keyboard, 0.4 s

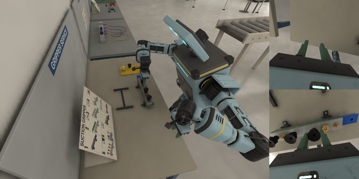R 81 752 852, 0 100 0, -21 0 98, 40. L 236 689 360, 0 100 0, -24 0 97, 40. Base. Camera 877, 1 70 71, 100 -1 0

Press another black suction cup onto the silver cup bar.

R> f9 x10
